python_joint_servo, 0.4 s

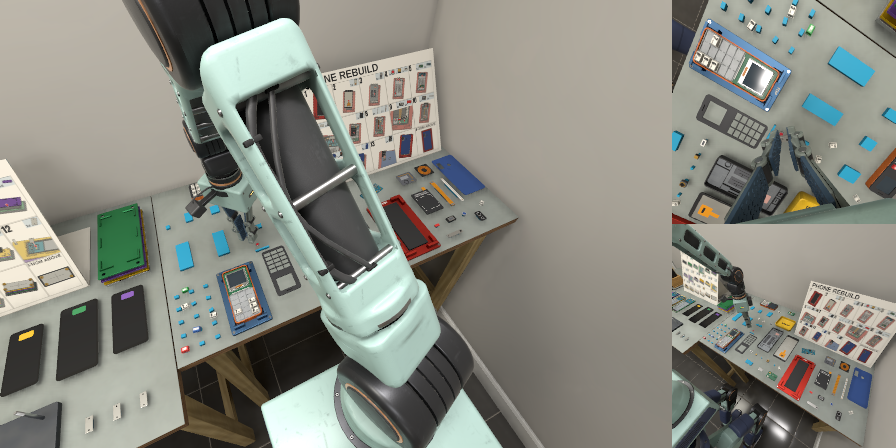R joints -20 31 -10 111 9 38 49, 479 93 61, 0 0 -100, 71 71 0, 14. Torso joints 330. Base. Camera -12 101 660, 55 -28 -78, -45 -89 0
arm.servo_j([-0.351, 0.549, -0.179, 1.933, 0.152, 0.670, 0.864])
arm.gripper.move(0.014)
torso.move(0.330)
base.move(0.000, 0.000, 0.000)

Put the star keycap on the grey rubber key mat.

arm.servo_j([-0.402, 0.446, -0.118, 2.118, 0.088, 0.586, 0.746])
arm.gripper.move(0.010)
